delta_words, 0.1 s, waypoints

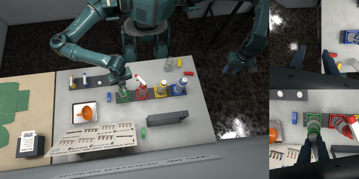R -81 777 315, 0 100 0, 93 0 38, 15. L 498 767 380, -2 99 -14, -99 0 13, 40. Base. Camera 1021, -1 94 34, 100 1 0

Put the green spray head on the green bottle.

R down 5 cw 1 close 6 L left 1 tipaway 0
